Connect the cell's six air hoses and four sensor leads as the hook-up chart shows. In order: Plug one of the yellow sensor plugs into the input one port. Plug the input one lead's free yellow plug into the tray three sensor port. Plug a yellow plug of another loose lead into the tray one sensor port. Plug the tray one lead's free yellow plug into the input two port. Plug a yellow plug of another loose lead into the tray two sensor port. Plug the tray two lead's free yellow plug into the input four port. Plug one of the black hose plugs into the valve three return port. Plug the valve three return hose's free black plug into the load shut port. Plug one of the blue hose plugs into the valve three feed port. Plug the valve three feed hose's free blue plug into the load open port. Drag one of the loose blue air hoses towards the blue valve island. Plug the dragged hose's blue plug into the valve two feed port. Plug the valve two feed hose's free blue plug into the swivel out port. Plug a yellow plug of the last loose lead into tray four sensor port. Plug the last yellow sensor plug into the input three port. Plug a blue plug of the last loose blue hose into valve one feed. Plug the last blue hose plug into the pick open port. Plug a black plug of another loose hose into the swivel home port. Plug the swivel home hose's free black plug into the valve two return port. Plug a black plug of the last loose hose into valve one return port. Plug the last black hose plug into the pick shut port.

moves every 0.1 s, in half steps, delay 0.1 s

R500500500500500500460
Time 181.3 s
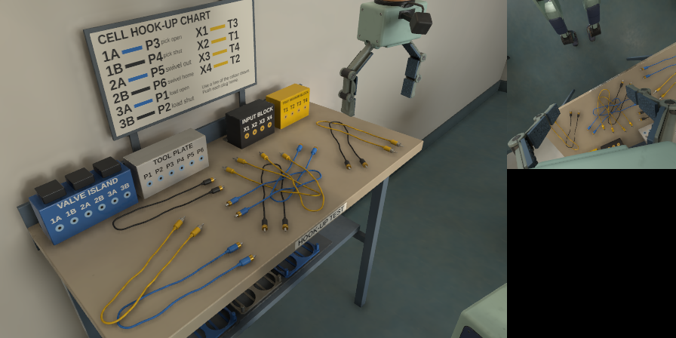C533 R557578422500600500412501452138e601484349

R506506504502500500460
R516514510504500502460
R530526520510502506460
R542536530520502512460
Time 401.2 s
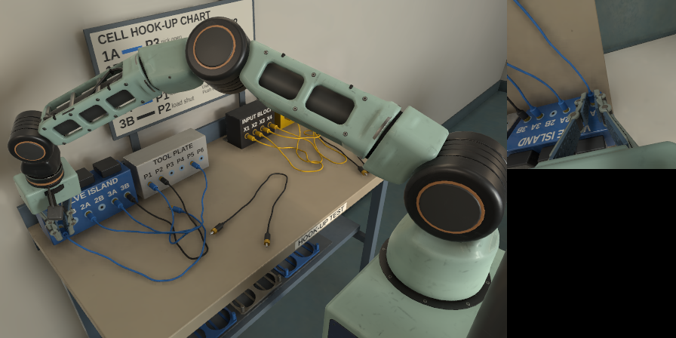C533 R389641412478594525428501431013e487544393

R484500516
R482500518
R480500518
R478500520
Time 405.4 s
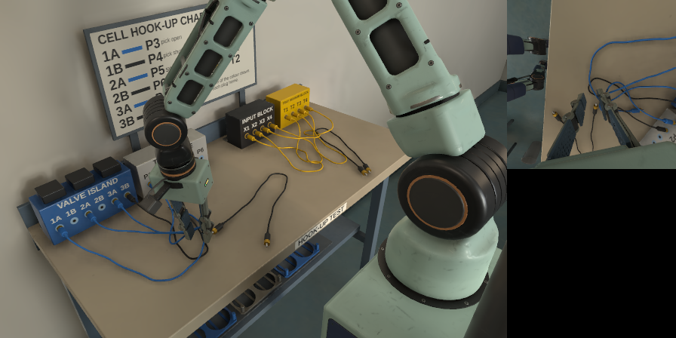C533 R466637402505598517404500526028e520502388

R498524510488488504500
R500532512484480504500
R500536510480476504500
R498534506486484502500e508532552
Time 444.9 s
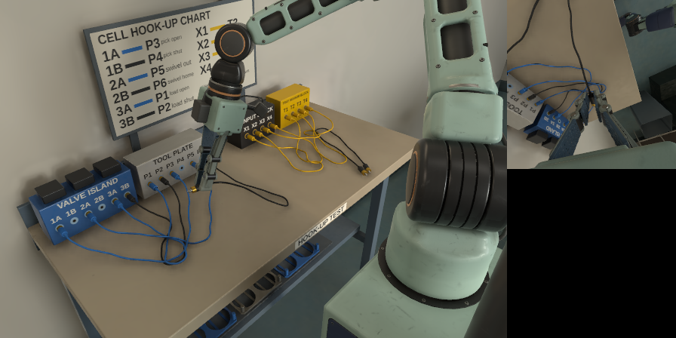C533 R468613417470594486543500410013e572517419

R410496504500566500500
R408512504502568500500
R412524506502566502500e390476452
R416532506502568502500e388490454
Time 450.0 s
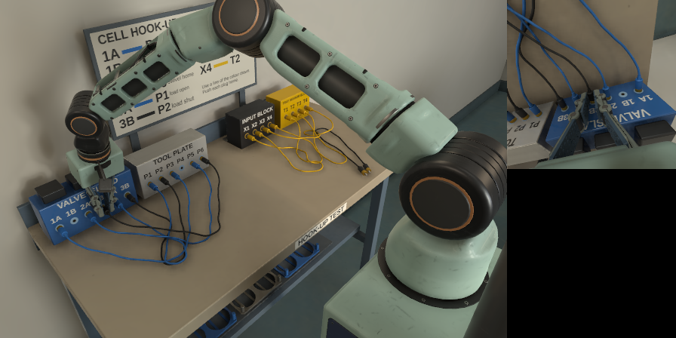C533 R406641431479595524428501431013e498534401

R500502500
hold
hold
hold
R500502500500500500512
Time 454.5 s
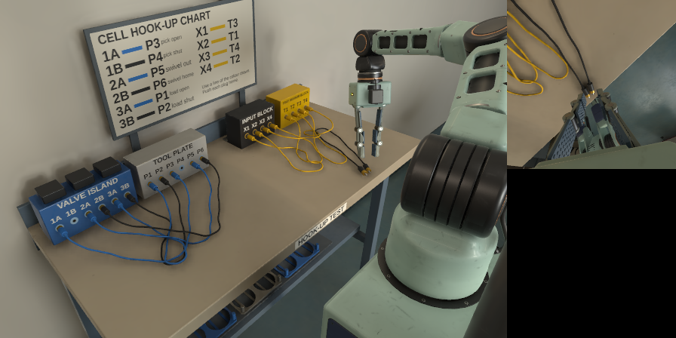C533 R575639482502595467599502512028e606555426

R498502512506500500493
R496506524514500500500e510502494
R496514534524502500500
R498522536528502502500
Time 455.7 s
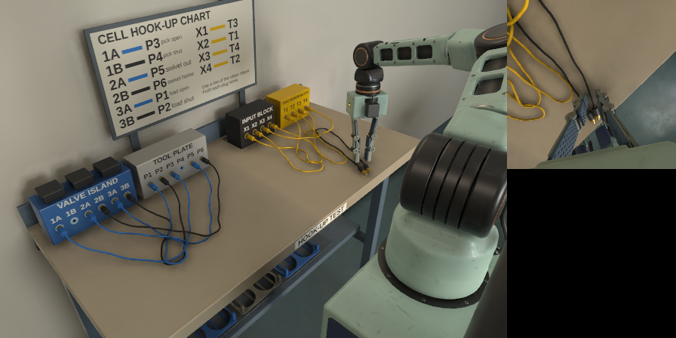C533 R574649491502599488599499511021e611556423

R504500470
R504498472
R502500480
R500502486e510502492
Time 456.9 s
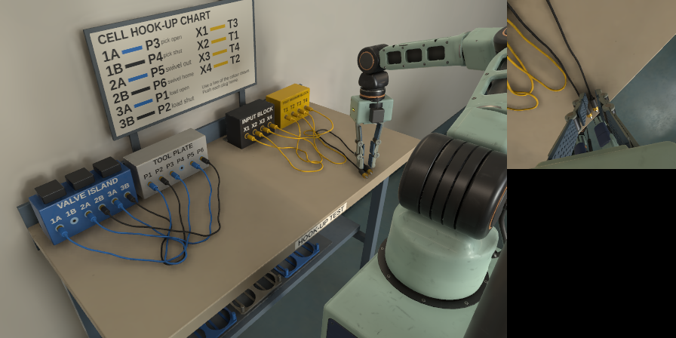C533 R575649483502599488599500511021e616554419

hold
hold
hold
hold
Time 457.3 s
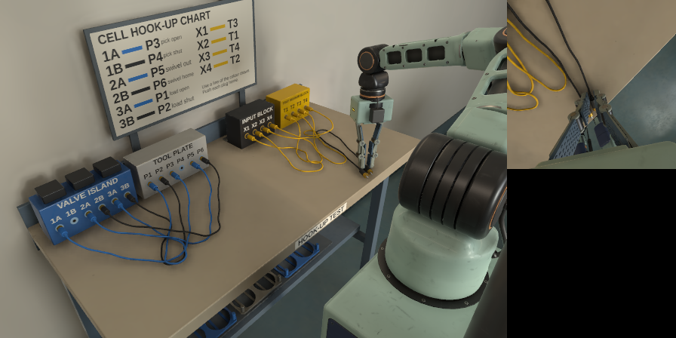C533 R575649483502599488599500511012e616554419

hold
hold
R500486500
R496470500
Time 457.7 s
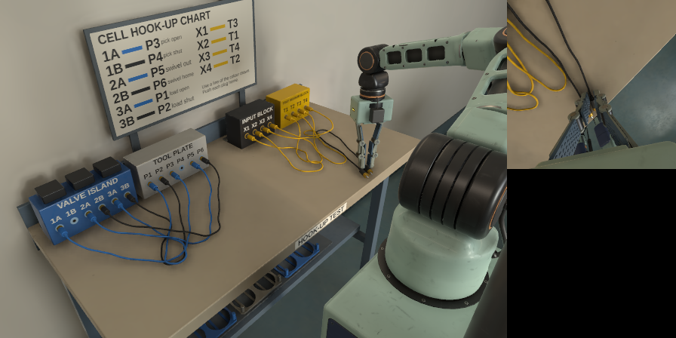C533 R575649483502599488599500511012e616554419

R484458500
R466458502
R444474506
R430494508e462502528
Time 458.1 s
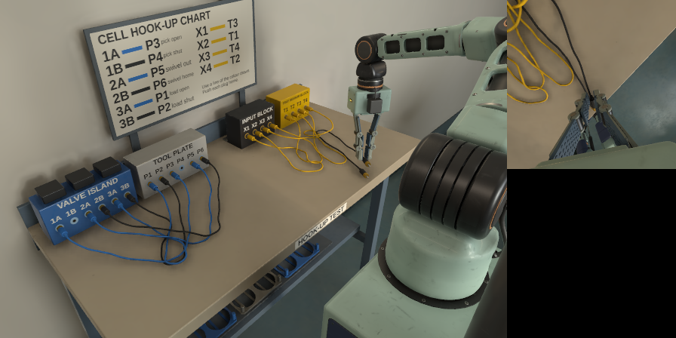C533 R570640484502599489599500511012e612549420

R434516508e466516528
R448530506e474520522
R468536504e484522516
R484536502e494520508
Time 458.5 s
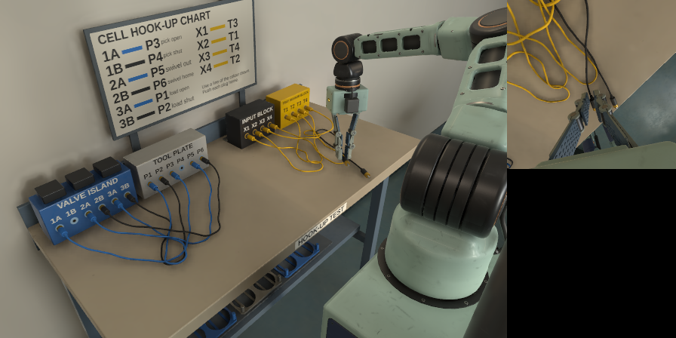C533 R558643485502599488599499511012e607552425

R496530500e500516504
R500520500
R500510500
R500508500500500500510
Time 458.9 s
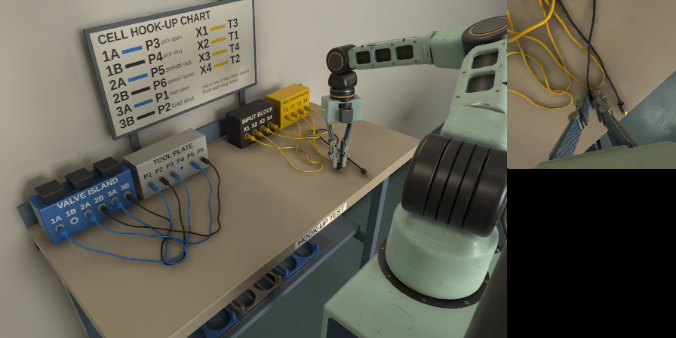C533 R556649485502599488599500511012e605555426

R500508500500500500508
hold
R500502500500500500497
hold
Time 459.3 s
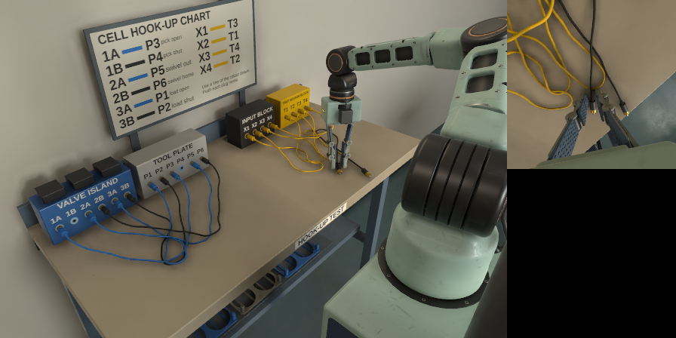C533 R555649485502599488599500511020e605555426

hold
R500502498
R502502484
R504502472
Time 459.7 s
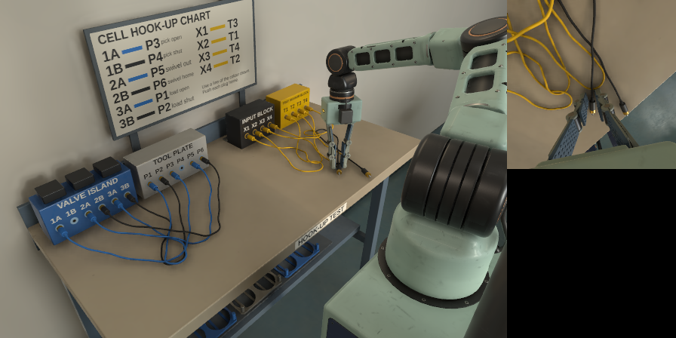C533 R556649485502599488599499511018e605555426

R504502476
hold
hold
R500502500500500502491
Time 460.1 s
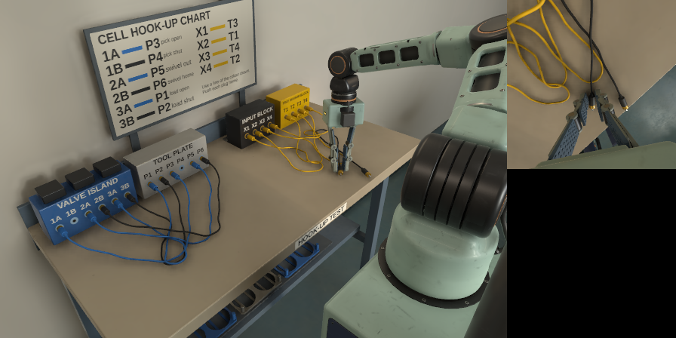C533 R556650481502599489599499511018e608554424

R500502500500500500491
R500502500500500500491
R498500500498500500486
hold
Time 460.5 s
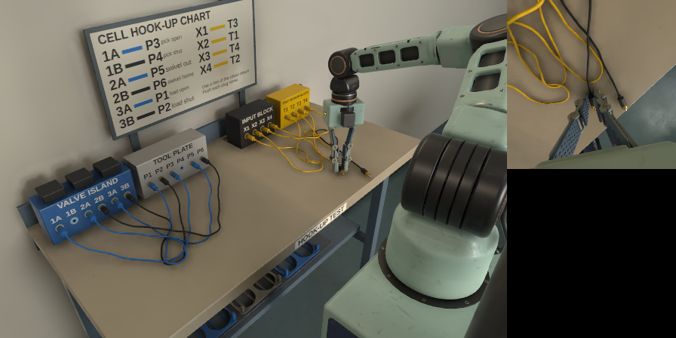C533 R556650481502599489599499511013e608554424

hold
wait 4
R500500502
hold
hold
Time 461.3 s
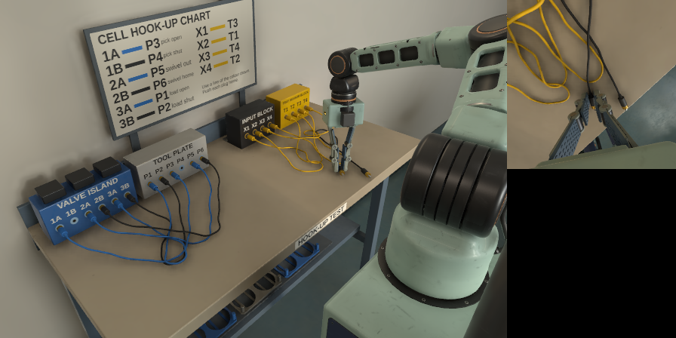C533 R556650481502599488599500511012e608554425

hold
R500480500
R496458498500502500500
R482436484500506500500e502466488
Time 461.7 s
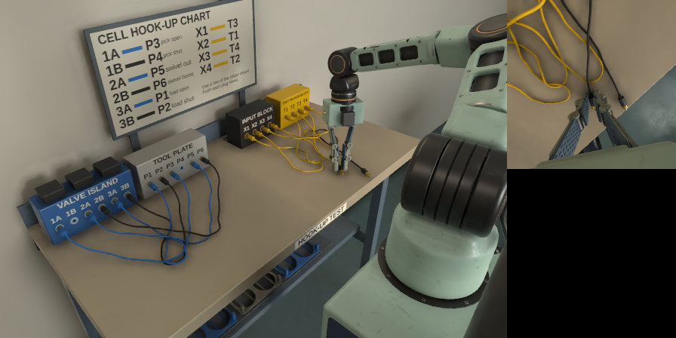C533 R556648481502599488599500511012e608553424

R462426466500514500500e500456484
R438438444500528500500e494452486
R414454424498544500500e486450488
R402468414498558500500e478450492
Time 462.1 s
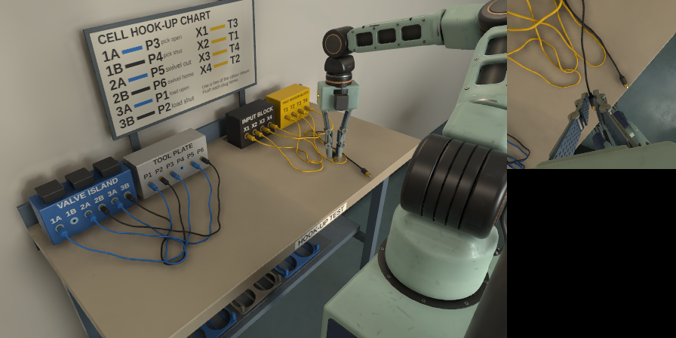C533 R548634474500599489600500499012e608544421

R402478414498564500500e472452494
R400482414498566502500
R398482412498566502500
R400482414498568502500e450448492
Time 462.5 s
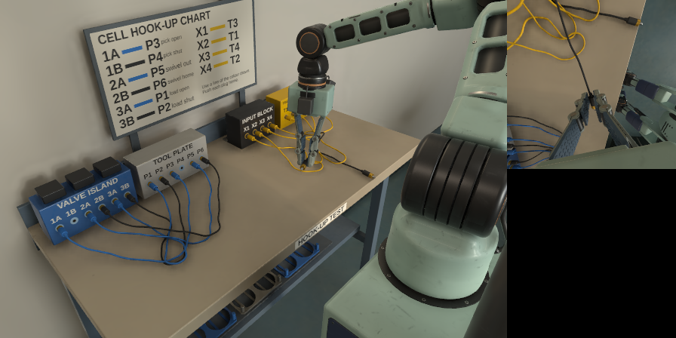C533 R526628456496599491589500454012e601532419

R400484414498568502500
R402484414498566502500
R402482414498566502500
R402482414498568502500e412444478
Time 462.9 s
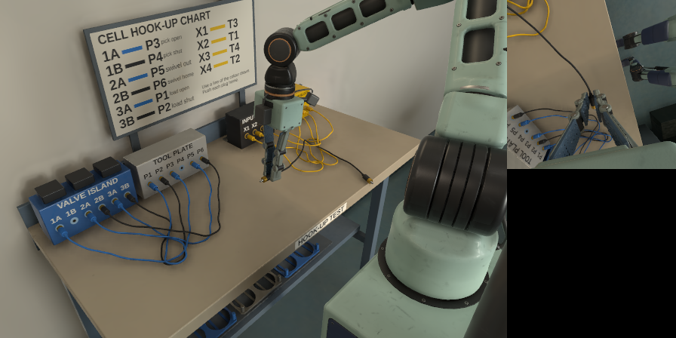C533 R504625437491599494555500417012e586518417

R402484416498566502500e406450472
R402484416498566502500e398450462
R400482414500568500500e392454454
R400482414500568500500e394464450
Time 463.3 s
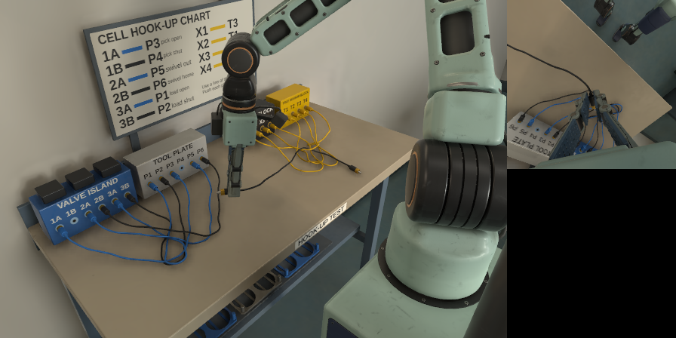C533 R482621418488599499508500400012e565506410

R400482416500568502500e396474448
R402480414500568502500e400482450
R402482414500566502500
R408484420500554502500
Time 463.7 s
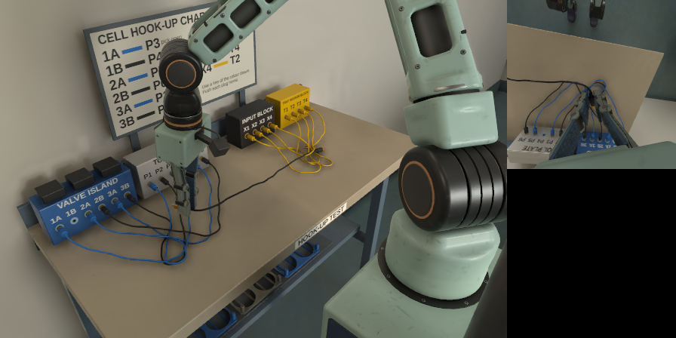C533 R460617399490599506458501409012e541500399

R416484426500542502500
R430486438498528502500
R444492452500514502500e454518488
R458494466500506502500
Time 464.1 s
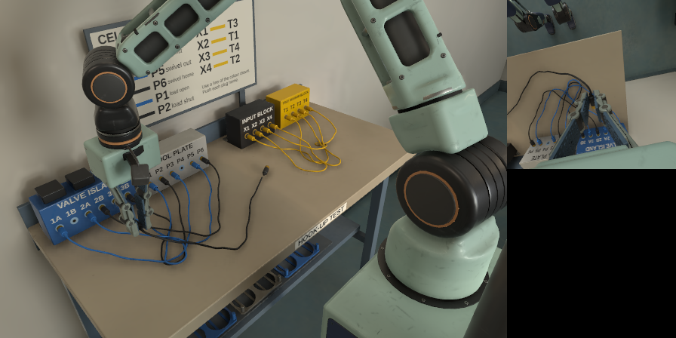C533 R442614383492599509431501428012e523501391

R474496478
R488496488
hold
hold
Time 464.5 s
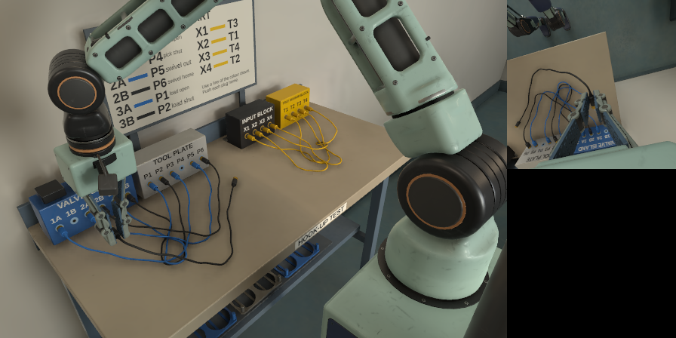C533 R435613378492599509429500430012e518504389

R500500500
hold
B500505500
B500512500
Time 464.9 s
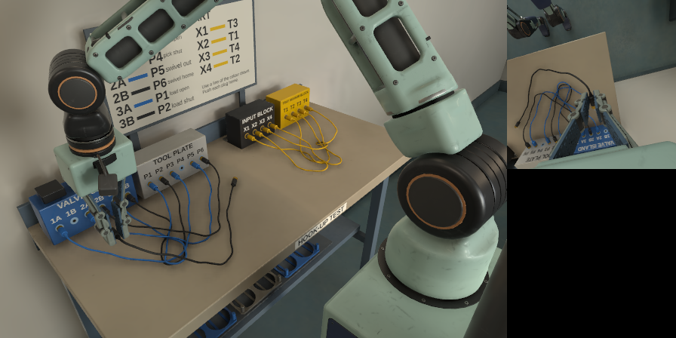C533 R435613378491599509429500430012e518504389

B500520500
B500526500
B500529500
B500529500
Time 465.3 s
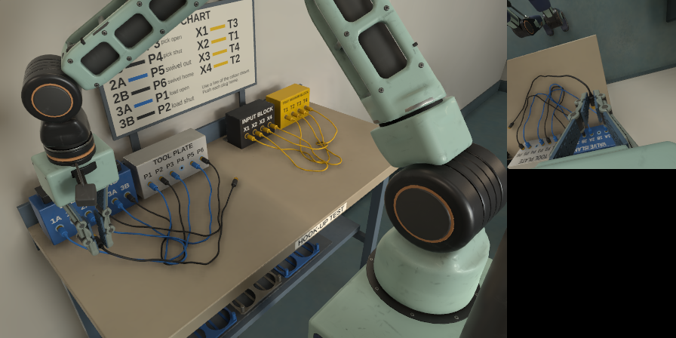C533 R429613371491599509429500430012e513504384

B500526500
B500520500
B500512500
hold
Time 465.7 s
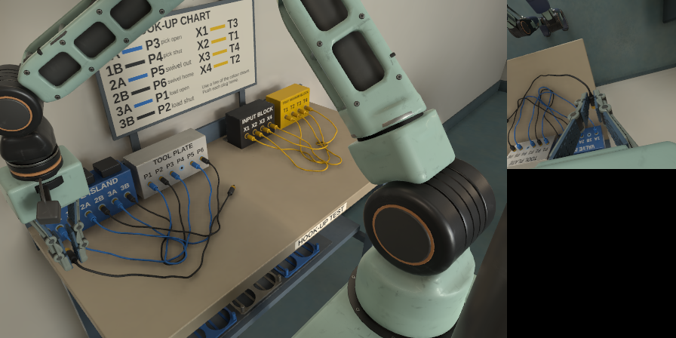C533 R421613364491599509429500430012e504504376

hold
B500500500
hold
hold
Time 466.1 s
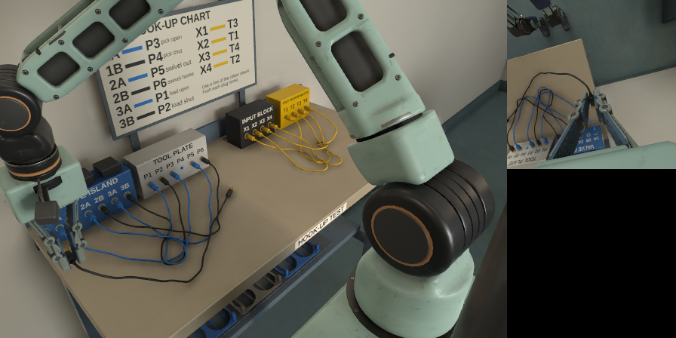C533 R421613364491599509429500430012e504504375

hold
hold
R494506516
R488514534
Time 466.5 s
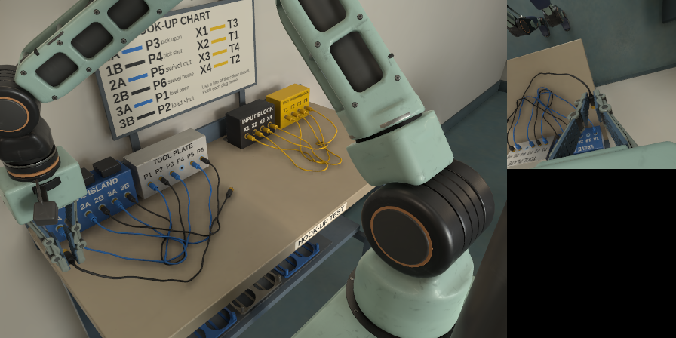C533 R421613364491599509429500430012e503504375

R480522554
R474528572
R468536590
R464542600e478554548
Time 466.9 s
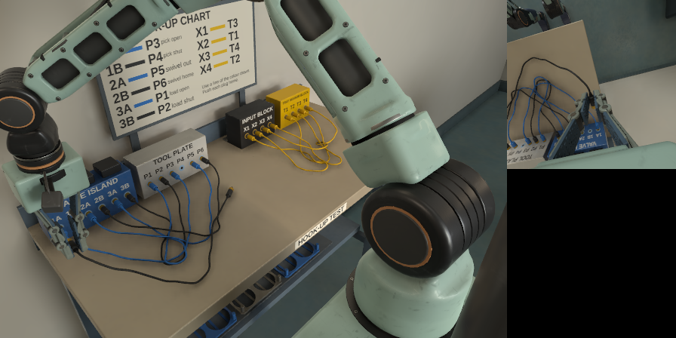C533 R416618377492599509429500430012e500509380

R462546606e476562550
R460548602e474566542
R462548590
R466548574
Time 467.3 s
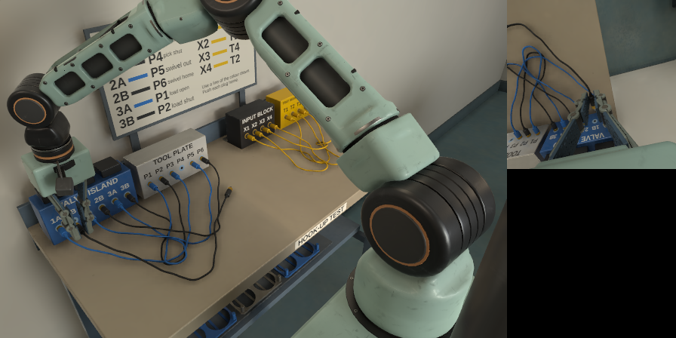C533 R408628400492599508429500430012e495523390

R470546554
R474542538
R480532524
R486524514
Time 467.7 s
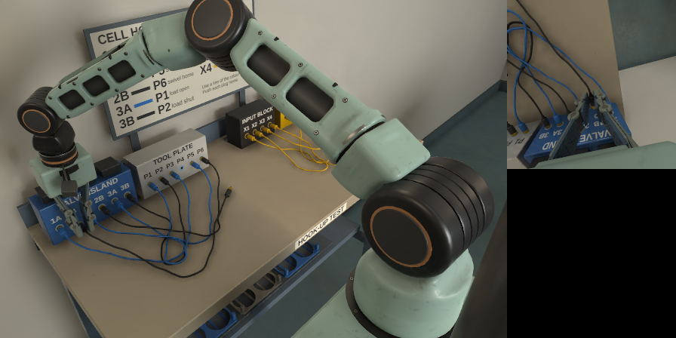C533 R402638411492599509429501430012e489535394

R492512504
hold
hold
hold
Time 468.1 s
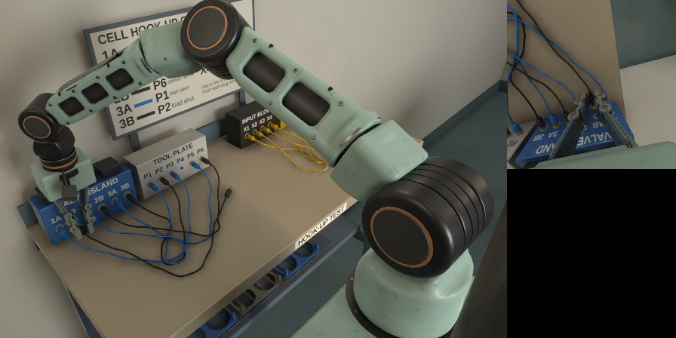C533 R400641412492599509429500430012e487538394

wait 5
R498500500
R496500504
R494502508
R492502510
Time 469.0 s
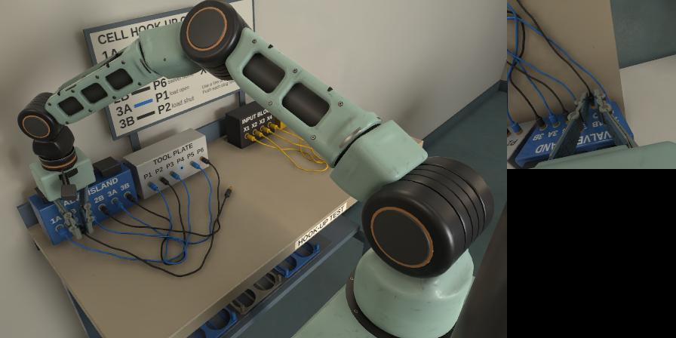C533 R400641413492599509429500430012e487539394

R492502508
R492502508
R494502508
R494502510
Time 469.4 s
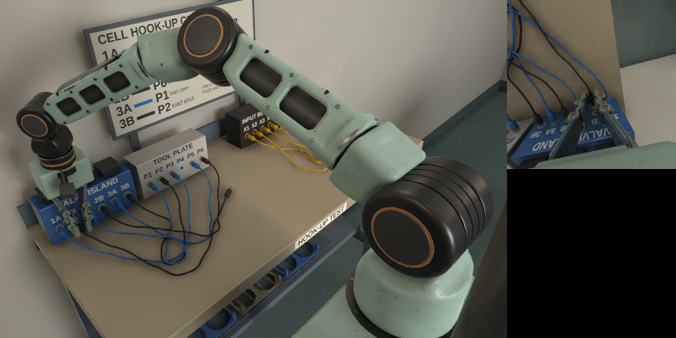C533 R398641415492599509429500430012e485541394

R492500510
R492500508
R490500508
R488500510
